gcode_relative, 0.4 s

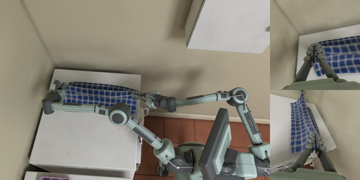R 429 432 972, 42 76 -50, 90 -41 15, 2. L 454 837 975, 79 3 -61, 3 -100 0, 2. Camera -124 434 2070, 47 0 -88, 6 -100 3

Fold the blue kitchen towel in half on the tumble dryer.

T1 G91 G1 X49.7 Y-5.2 Z-46.4 A0.4 B7.5 C-7.2 S0.0
T2 G91 G1 X63.0 Y-5.7 Z-47.4 A-0.1 B1.7 C-1.0 S0.7
